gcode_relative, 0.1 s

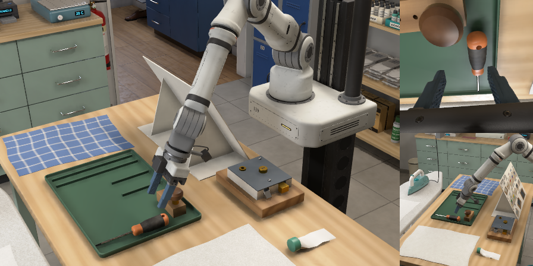R 696 216 89, 42 -10 -90, 9 99 -7, 57. Base. Camera 1240 1314 933, -46 -75 -47, -84 54 -2

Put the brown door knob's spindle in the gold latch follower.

G91 G1 X-17.7 Y-3.3 Z4.1 A1.3 B4.3 C0.9 S57.5
